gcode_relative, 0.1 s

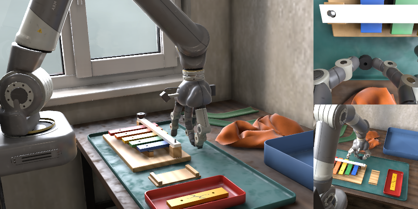R 504 -79 805, 0 0 -100, 3 100 0, 21, tips 0 -24 175, 30 94 176, 0 20 178, -30 106 172. Camera 22 -1067 1197, 34 91 -25, 93 -36 -5

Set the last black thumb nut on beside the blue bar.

G91 G1 X-1.6 Y-0.3 Z9.5 A0.0 B0.0 C0.7 S6.1
